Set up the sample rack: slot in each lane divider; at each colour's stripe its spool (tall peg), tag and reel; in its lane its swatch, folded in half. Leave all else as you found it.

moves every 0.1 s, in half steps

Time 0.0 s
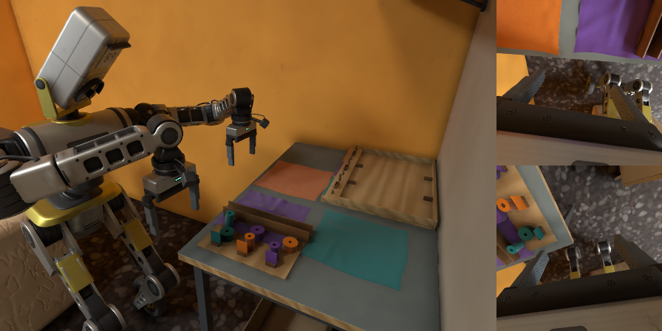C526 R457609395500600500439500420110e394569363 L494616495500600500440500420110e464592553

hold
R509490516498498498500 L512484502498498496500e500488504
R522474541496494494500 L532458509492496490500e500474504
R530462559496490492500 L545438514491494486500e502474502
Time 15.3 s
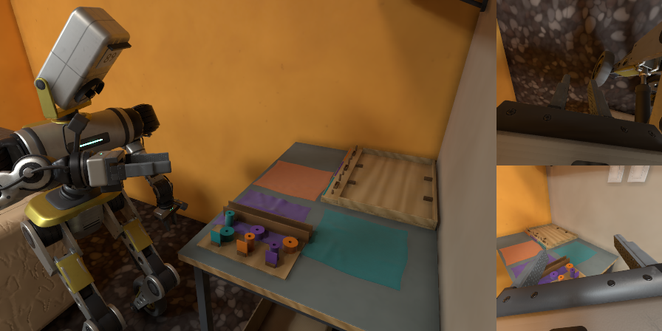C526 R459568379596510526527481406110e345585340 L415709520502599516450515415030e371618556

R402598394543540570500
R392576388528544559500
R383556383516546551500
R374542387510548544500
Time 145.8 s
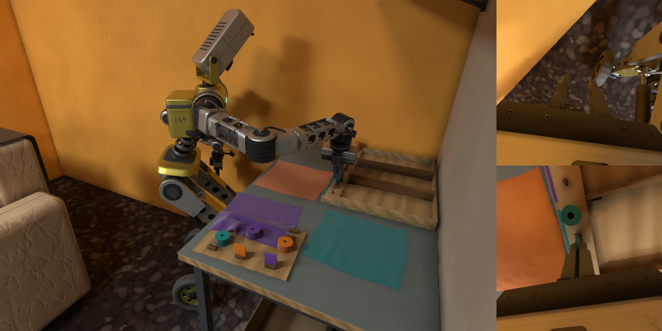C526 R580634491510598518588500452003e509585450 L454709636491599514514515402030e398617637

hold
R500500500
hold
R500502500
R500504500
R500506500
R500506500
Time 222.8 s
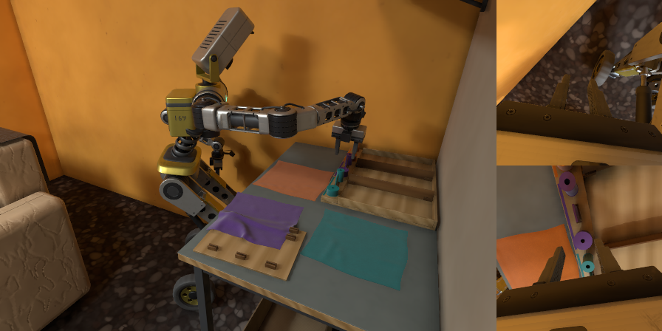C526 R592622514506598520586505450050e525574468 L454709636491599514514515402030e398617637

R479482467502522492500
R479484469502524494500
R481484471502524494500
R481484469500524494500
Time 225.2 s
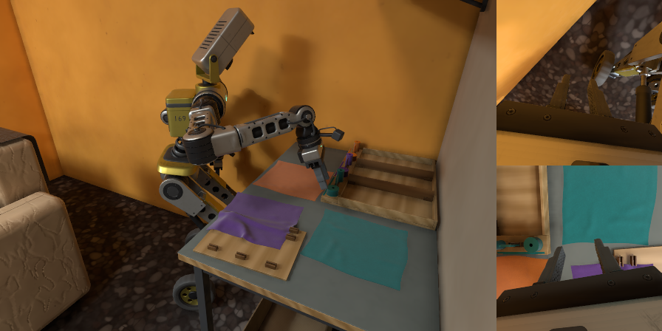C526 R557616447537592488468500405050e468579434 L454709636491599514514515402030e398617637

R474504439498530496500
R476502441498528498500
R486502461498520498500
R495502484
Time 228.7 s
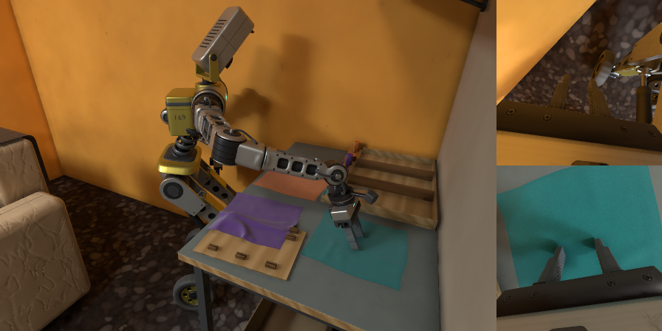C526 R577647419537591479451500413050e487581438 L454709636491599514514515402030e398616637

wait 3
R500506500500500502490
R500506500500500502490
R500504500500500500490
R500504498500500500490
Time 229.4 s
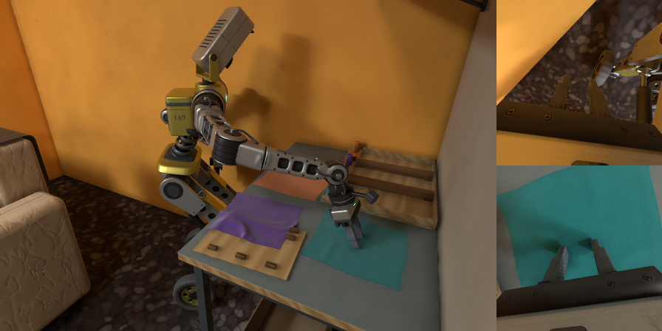C526 R577647419537591479451500413039e487581438 L454709636491599514514515402030e398616637

R500506498500500500490
R498506500500500500490
R498506500500500500490
R498506500500500502490
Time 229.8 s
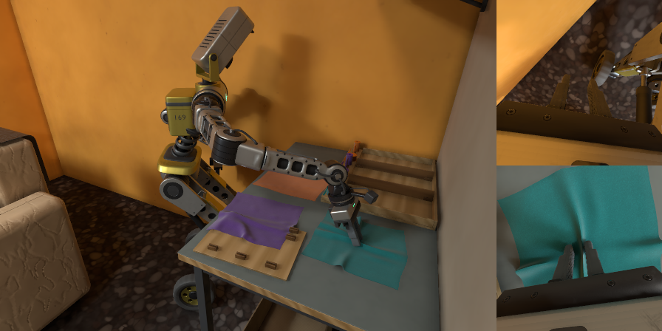C526 R577647419537590479451500413020e487581438 L454709636491599514514515402030e398616637

R498506500500500502490
R500506500500500502494
R500506500500500502495
hold
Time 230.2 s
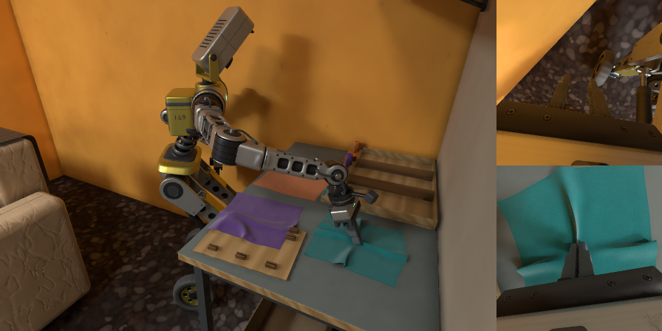C526 R577647419536591479450500413002e487581438 L454709636491599514514515402030e398616637

hold
hold
R500504502
hold
hold
R500506502
hold
hold
hold
hold
hold
hold
hold
hold
hold
R500504502
hold
R500506502
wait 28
R510488506496498504500
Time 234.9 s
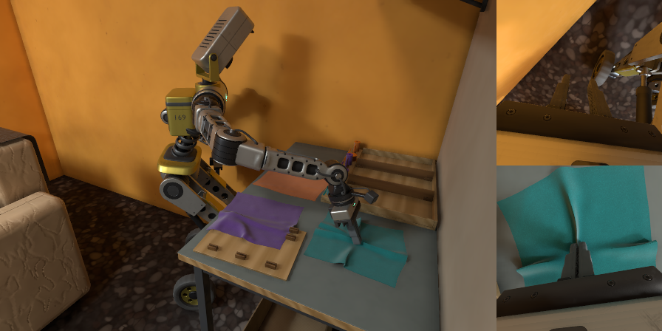C526 R577647419536591478451499413002e487581438 L454709636491599514514515402030e398616637

R519470513490500508500
R525456517486500507500
R523458517486500507500
R529466521486500509500
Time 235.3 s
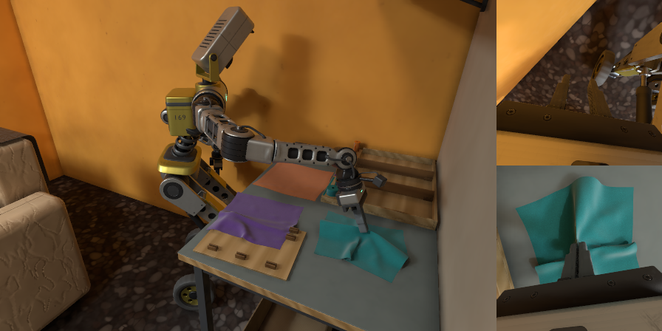C526 R582638422531590470451488414002e492580440 L454709636491599514514515402030e398616637

R535474525486500509500
R539478532484500509500
R537480530484500507500
R537486532484500507500
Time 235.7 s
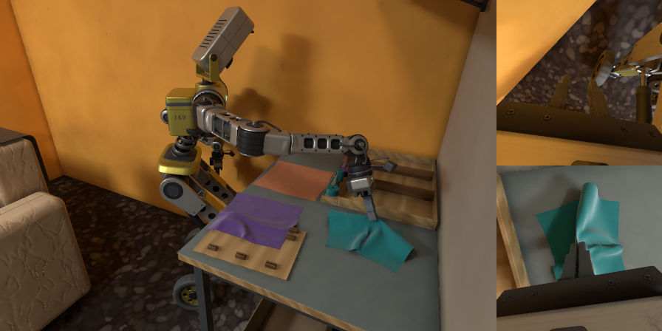C526 R590634429525588459453475416002e503579446 L454709636491599514514515402030e398616637

R535496531484500507500
R537500534486500505500
R533502531486500505500
R519502521
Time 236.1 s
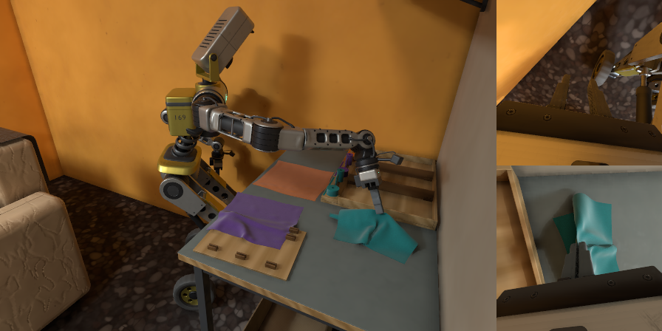C526 R597634436521584450454464419002e513579454 L454709636491599514514515402030e398616637

R506500506496498502500
R500500498
hold
hold
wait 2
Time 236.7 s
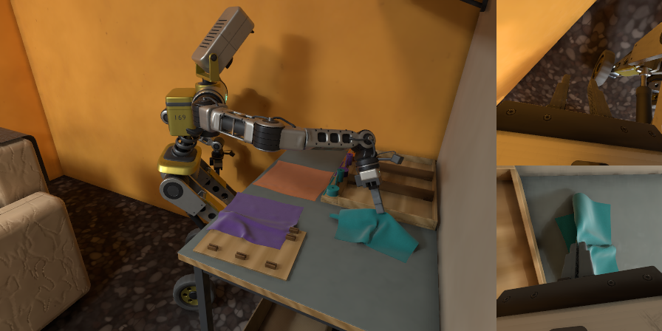C526 R597634436522584450455463419002e514579455 L454709636491599514514515402030e398616637

R513500519494500502500
R527502537488500502500
R532504547486498503500
R528502543488498504500
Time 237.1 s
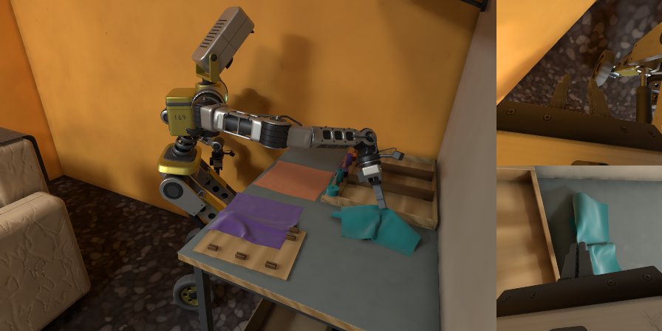C526 R602634443520580443456456422002e520580461 L454709636491599514514515402030e398616637

R526502545492498500500
R524502545494498498500
R522500545496498498500e521496531
R524500545498498496500
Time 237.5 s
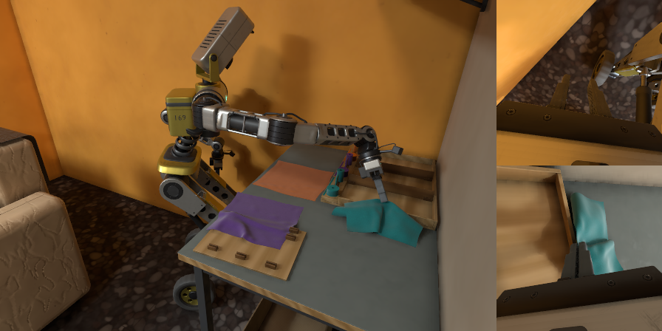C526 R607634453522577441457453423002e525580468 L454709636491599514514515402030e398616637

R526502545498498496500
R526504545498498496500
R526504547498496496500
R524502545
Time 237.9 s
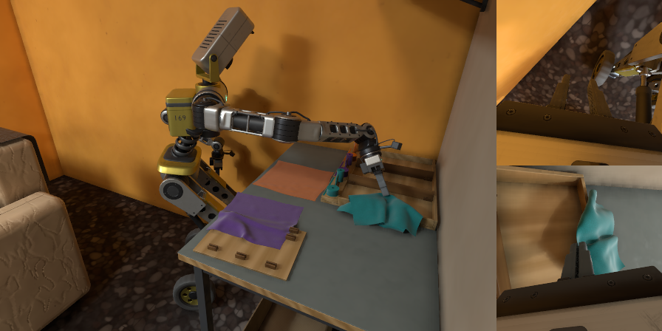C526 R613635463526576440457454423002e530581476 L454709636491599514514515402030e398617637

R515502527
R506500510
R500500500500500498500
hold
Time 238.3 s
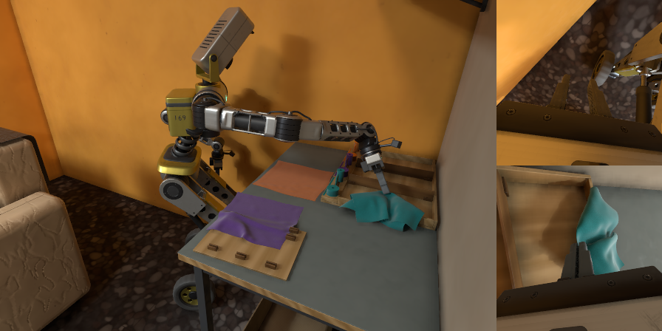C526 R614635465526576440456454423002e531582479 L454709636491599514514515402030e398617637

R500500498
hold
hold
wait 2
R509504518504500496500
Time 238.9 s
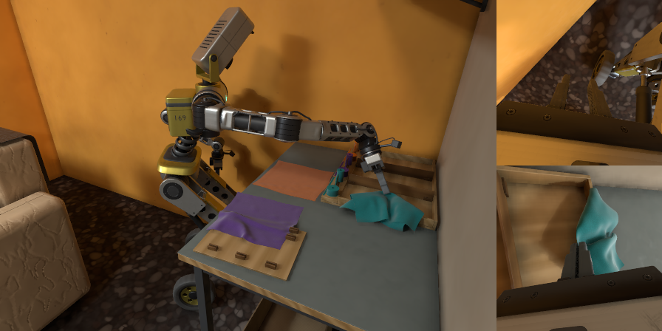C526 R614635465527576440456454422002e531582479 L454709636491599514514515402030e398617637

R519508535510498492500
R522508543512498490500
R522506539514500491500
R524510541521500487500
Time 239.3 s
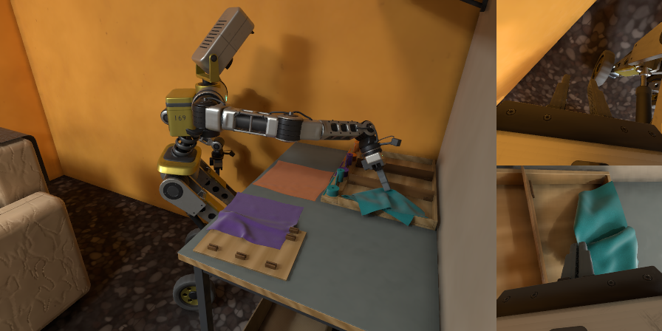C526 R619637474532579449454466418002e533583483 L454709636491599514514515402030e398617637

R522514539525500485500
R519516533525500485500
R515516525523500487500
R510510512514500491500
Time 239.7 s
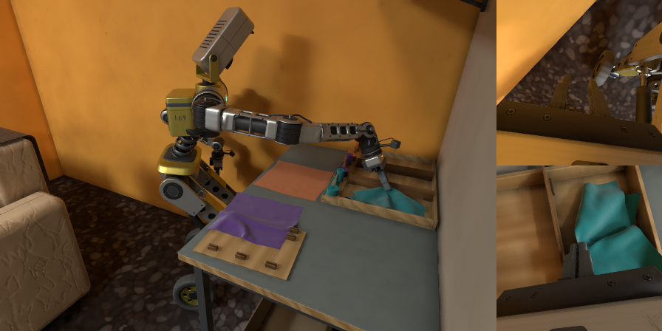C526 R623640481541583463451485414002e532585482 L454709636491599514514515402030e398617637

hold
hold
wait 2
R500500500502500500514
R500500498
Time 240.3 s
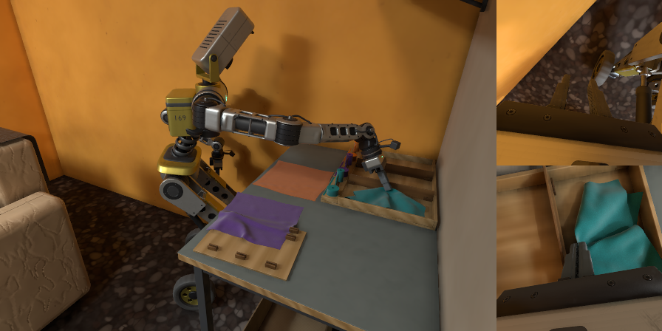C526 R623640481542583464451487414014e532586481 L454709636491599514514515402030e398617637

R500502496500500500500
R500500496
R498492498e496488494
R496482500
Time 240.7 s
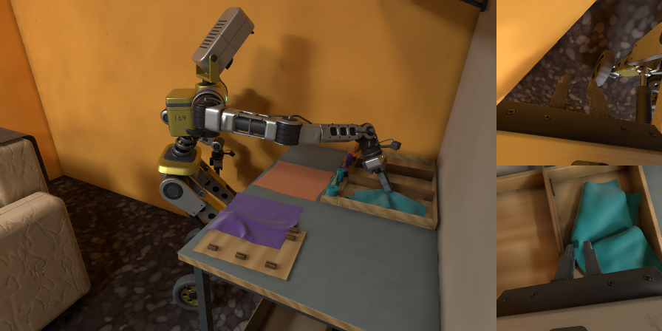C526 R623640480542583464451487414016e531585480 L454709636491599514514515402030e398617637

R494478500
R494478500
R486468503508500504500
R478456509516500509500
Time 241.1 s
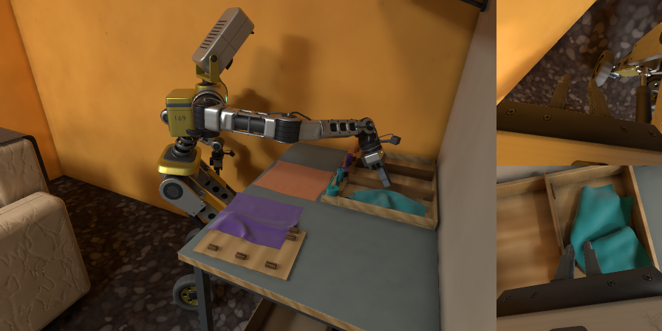C526 R621634481541585466451488413016e530582477 L454709636491599514514515402030e398617637

R474450507520502511500
R470452507519502513500
R458456508519502515500
R444460510517500519500
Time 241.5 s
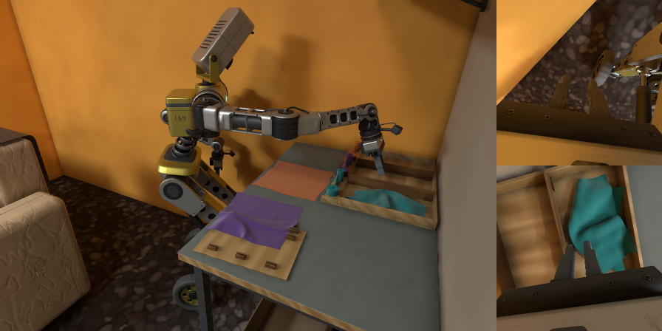C526 R614624482532592478451496413016e528577472 L454709636491599514514515402030e398617637

R436458505517500521500
R432458505517502521500e477476467
R428460507517502521500
R432464507517502521500
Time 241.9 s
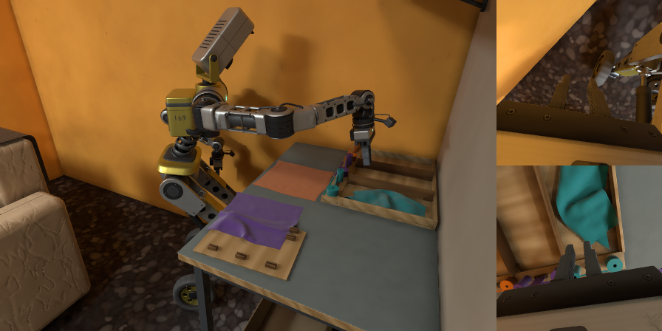C526 R600615484518598489451500413016e523573465 L454709636491599514514515402030e398617637

R456478504511500514500
hold
hold
hold
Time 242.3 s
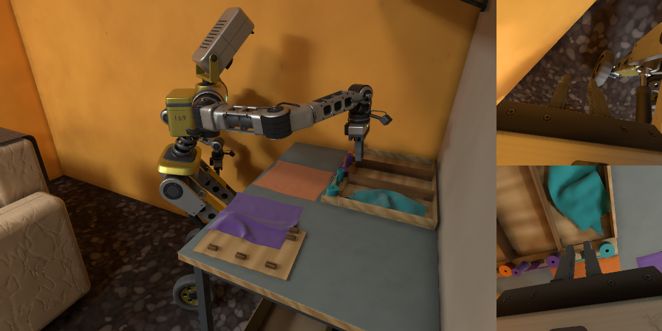C526 R594612484512599494451501413016e521572462 L454709636491599514514515402030e398617637

R500500500500500500540
R500500500500500500540
R500500500500500500532
hold
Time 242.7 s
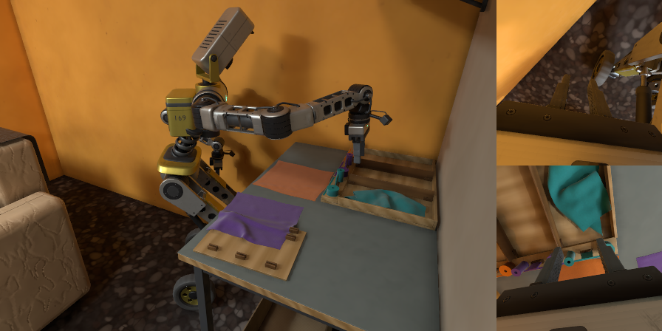C526 R594612484512599494451501413056e521572463 L454709636491599514514515402030e398617637

hold
hold
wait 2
R482496501500486500480
R464492503498472500500
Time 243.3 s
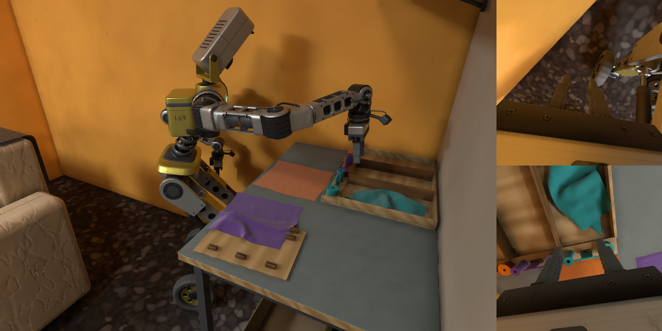C526 R593612484512599495455501411040e520572461 L454709636491599514514515402030e398617637

R456492500498468500500
R458492500500468500500
R460492500500466502500
R460490500500466502500
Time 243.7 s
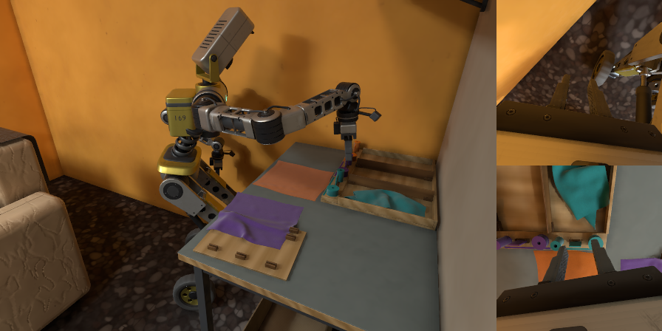C526 R584610484514599497478500402040e514573454 L454709636491599514514515402030e398617637

R460492500500466500500
R458492498500466500500
R458492498500466500500
R458492500500468500500e471494479
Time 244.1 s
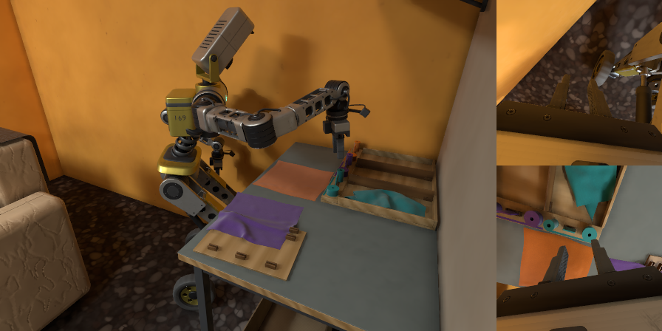C526 R575608484514599500503500400040e507573449 L454709636491599514514515402030e398617637

R460492500500468502500
R460490500500466502500
R462492498500466500500
R462492498500468500500
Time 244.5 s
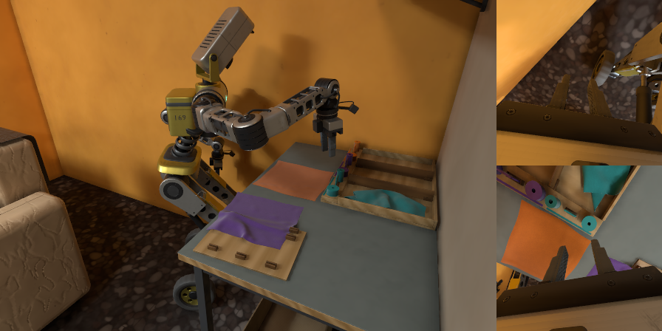C526 R566606484514599504528500404040e501573445 L454709636491599514514515402030e398616637

R466494501500468500500
R468496503500468500500
R468498501500468502500
R466498499500468502500
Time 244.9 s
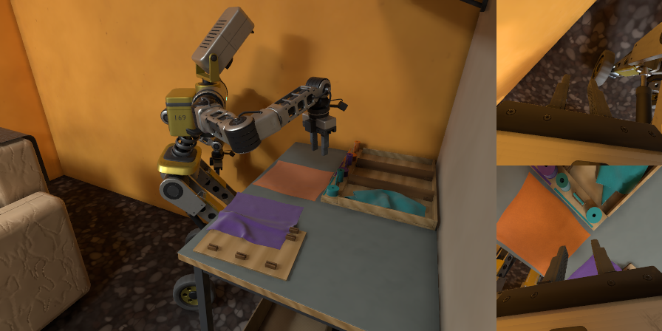C526 R559605484512599507550500413040e496574442 L454709636491599514514515402030e398616637

R464498499500468500500
R464498497500468500500
R464496499500468500500
R466496499500468500500
